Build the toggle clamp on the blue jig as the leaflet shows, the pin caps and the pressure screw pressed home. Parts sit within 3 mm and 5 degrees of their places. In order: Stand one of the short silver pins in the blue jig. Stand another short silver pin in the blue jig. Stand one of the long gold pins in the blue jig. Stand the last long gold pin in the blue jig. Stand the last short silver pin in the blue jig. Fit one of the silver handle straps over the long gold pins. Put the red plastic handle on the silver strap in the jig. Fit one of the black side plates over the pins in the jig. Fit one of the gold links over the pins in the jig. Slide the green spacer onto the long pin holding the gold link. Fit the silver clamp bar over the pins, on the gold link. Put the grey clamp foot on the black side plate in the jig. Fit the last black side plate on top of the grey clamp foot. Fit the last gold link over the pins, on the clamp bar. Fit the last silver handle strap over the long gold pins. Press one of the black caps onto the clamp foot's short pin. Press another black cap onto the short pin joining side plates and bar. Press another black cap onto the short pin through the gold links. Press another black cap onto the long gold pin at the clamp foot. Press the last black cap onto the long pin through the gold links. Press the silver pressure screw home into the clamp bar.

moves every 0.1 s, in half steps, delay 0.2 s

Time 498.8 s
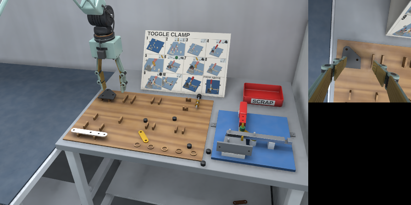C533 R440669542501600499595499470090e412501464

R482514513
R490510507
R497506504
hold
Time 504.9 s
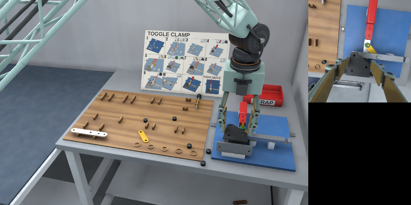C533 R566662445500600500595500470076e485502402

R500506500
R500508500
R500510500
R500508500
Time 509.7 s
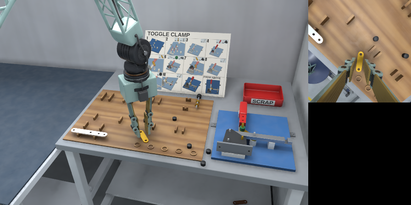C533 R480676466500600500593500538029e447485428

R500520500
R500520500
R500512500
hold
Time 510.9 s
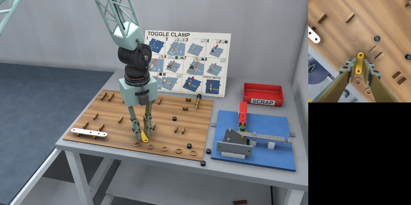C533 R480681466500600500592500539021e449488430

R511470499
R523466497
R544468494
R565472492498498501500
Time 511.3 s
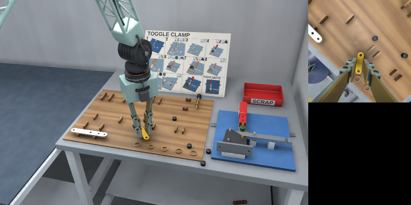C533 R482675465500600500592500539021e447484426

R583474492
R593478489499496498500
R599482488501496497500
R601486488501496497500
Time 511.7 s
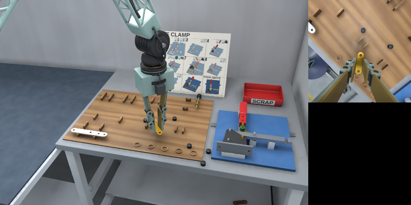C533 R499669463498600500591502541021e455485420

R601486488500496496500
R600486490500496496500
R599484488500496496500
R601486488500496496500
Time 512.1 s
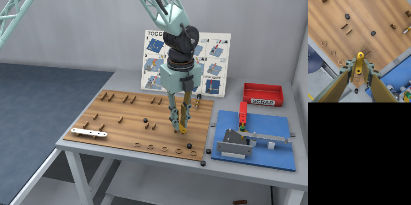C533 R522665460498600500590502543021e465489415

R601486488500496496500
R600486490500494496500
R599486488
R599486488501496497500
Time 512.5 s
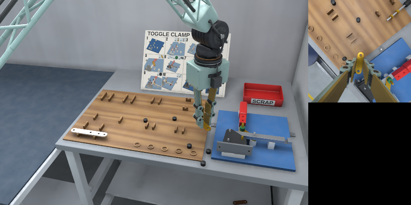C533 R544662457498600500588502547021e475496410

R595488488501496497500
R588492492500496496500
R577496493
R568500493500498496500
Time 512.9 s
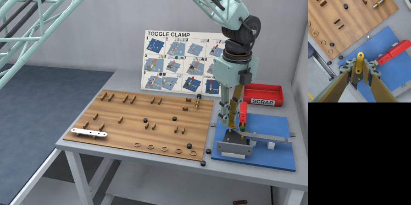C533 R565659455498600499587502550021e484505407

R555506495
R540510496
R526514498
R513512500
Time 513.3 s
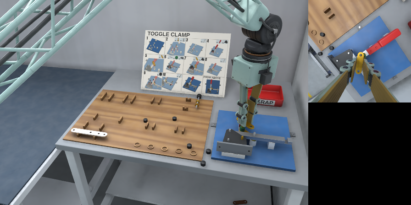C533 R578660453498600499586502550021e491512406

R504508500501498497500
R500504500
hold
hold
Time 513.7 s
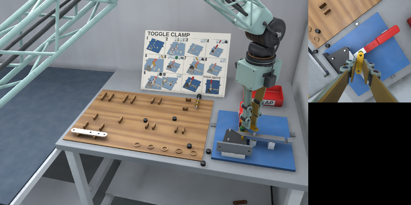C533 R579662453500600500586500551021e492514406

hold
R500502500500502500500
R500504500
R501506502
R501508502
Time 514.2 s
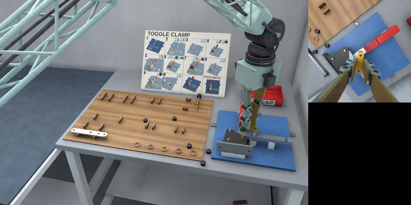C533 R579662453500600500586500550021e492514406

R500510500
R500510500
R500508500
R500508500
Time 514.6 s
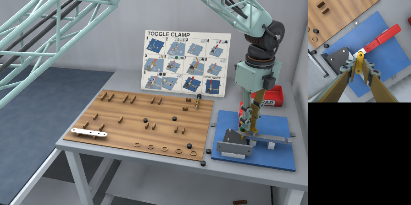C533 R579664453500600500586500551021e493515406

R500510500
R500510500
R500510500
R500508500
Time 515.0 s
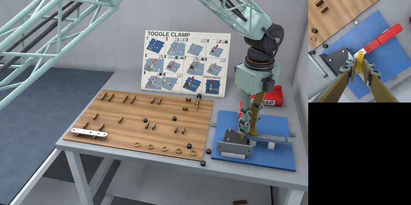C533 R579667453500600500586500551021e493516407

R500508500
hold
hold
hold
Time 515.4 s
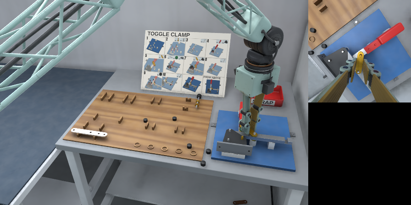C533 R579668453500600500586500551021e494517407

R500500500500500500510
R500500500500500500509
hold
hold
R500492500
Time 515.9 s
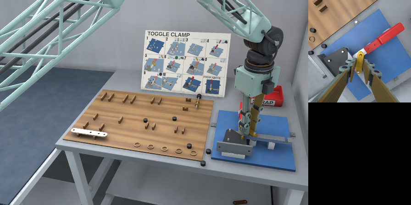C533 R579668453500600500586500551031e494517407

R500480500
R496468500
R492464502
R477470503500502500505
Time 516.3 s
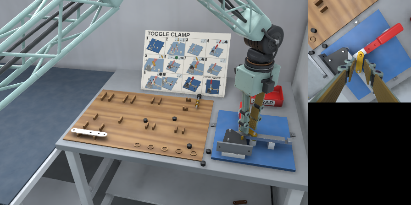C533 R579665453500600500586500551030e492514406

R453480505498506501500
R430486508498514501500
R411492509500526500500
R402500509500538500500
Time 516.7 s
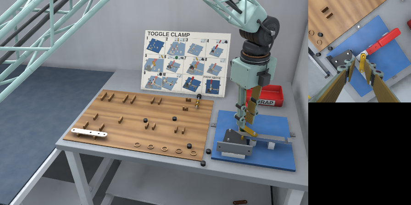C533 R572659454500600500588500547035e486506407

R396504512499546503500
R396506512500550504500
R398506511500552504500
R398506511500552504500
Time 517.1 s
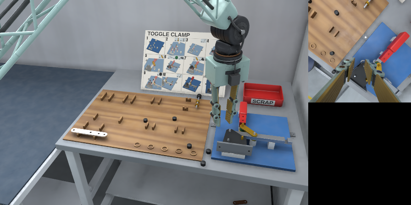C533 R550660457502600500598498518035e474494409

R396508512498550505500
R396506512498550505500
R396508512500552504500
R398508511499552503500
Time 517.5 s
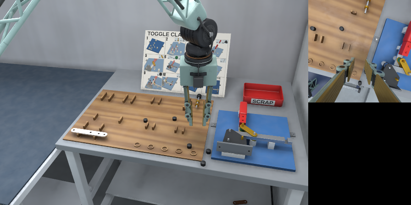C533 R527661459501600500598499478035e463486413

R398506511499550503500
R396506512500550504500
R398506511500550504500
R398508511500550504500
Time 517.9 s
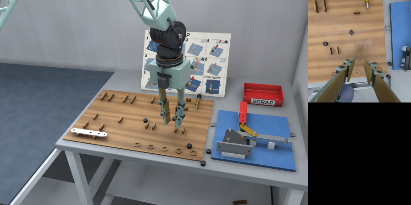C533 R504663462502600500581498442035e451480417

R396508512500550504500
R396506512500550504500
R397508513500550504500
R399508512500550504500
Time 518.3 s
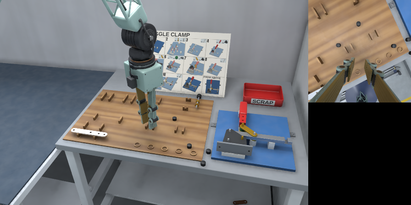C533 R481664465502600500553499415035e440476422

R398508511500550504500
R396508512500552504500
R396508512500550504500
R403508511502546504500
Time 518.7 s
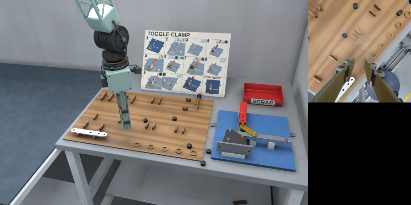C533 R458666467502600499516499401035e427474428

R409508510502542504500
R419510509500532504500
R431512510500520504500
R446514509500512504500
